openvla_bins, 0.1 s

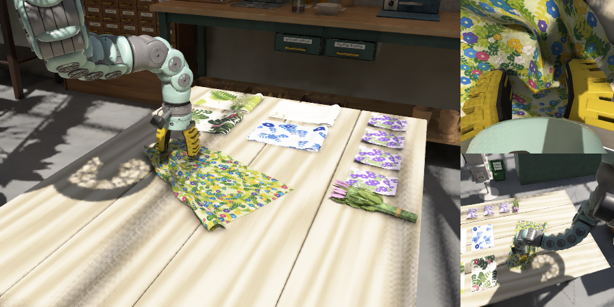R -129 -12 1127, -3 89 45, -96 -14 22, 54. Camera 513, 2 -90 -44

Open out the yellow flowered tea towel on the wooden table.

128 129 128 128 128 128 152
